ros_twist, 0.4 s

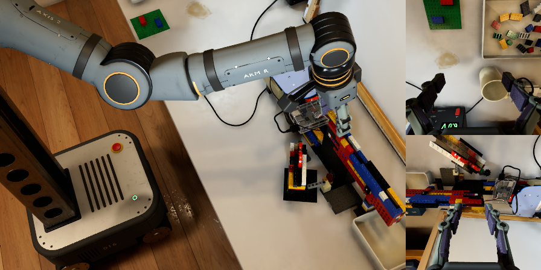R 608 -503 182, 17 0 -98, 0 100 0, 47. L 532 216 137, 0 0 -100, 0 100 0, 106. Camera 257 -909 907, 12 55 -83, 92 -38 -11

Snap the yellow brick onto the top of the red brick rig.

right_twist: {linear: {x: 0.001, y: -0.002, z: -0.004}, angular: {x: 0.00, y: 0.00, z: 0.00}}
right_gripper: {position: 0.029}
left_twist: {linear: {x: 0.000, y: 0.000, z: 0.000}, angular: {x: 0.00, y: 0.00, z: 0.00}}
left_gripper: {position: 0.106}
